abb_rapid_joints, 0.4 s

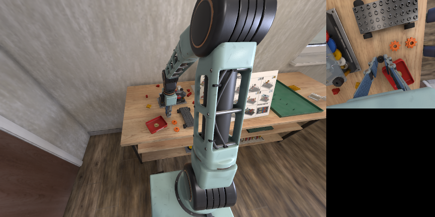R joints 3 23 8 117 -5 41 -89, 455 27 42, 0 0 -100, -99 -12 0, 23. Torso joints 229. Base. Head -8 48. Camera -1 124 604, 66 -9 -74, -14 -99 0
MoveAbsJ [3.1,22.6,8.0,116.5,-4.7,41.0,-89.1], vmax, fine, tool0;
g_MoveTo 23.2;
Set_torso [229.4];
Set_base [0.0,0.0,0.0];
Set_head [-7.9,47.9];

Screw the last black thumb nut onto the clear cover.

MoveAbsJ [4.7,19.0,10.2,111.8,-4.9,49.9,-96.4], vmax, fine, tool0;
g_MoveTo 10.3;
Set_head [-7.8,47.8];
